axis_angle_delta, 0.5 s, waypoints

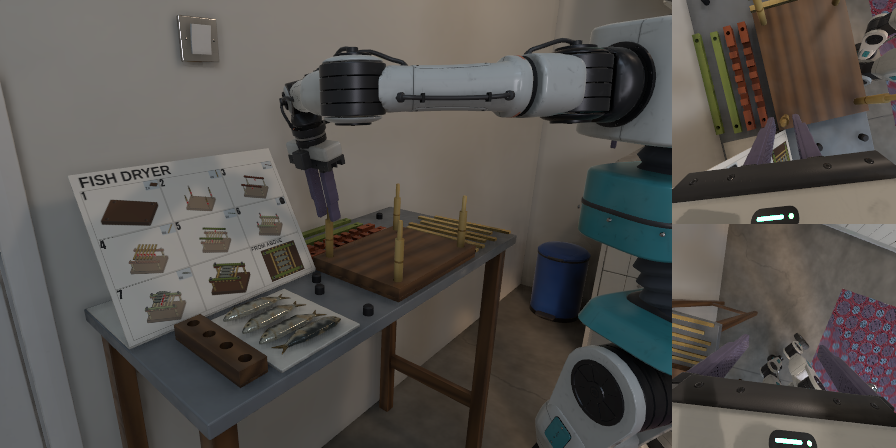R 340 -271 263, 0 0 -100, -77 -64 0, 128. L 426 498 134, 12 -23 -97, -90 -45 -1, 32. Base. Camera -481 731 412, 92 -25 -31, -27 -96 0

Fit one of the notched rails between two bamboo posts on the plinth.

right position: 0.0 0.0 0.0
left position: 3.8 -2.5 3.4; rotation: 0.81 0.53 0.27 4.8
base: 0.0 0.0 0.0
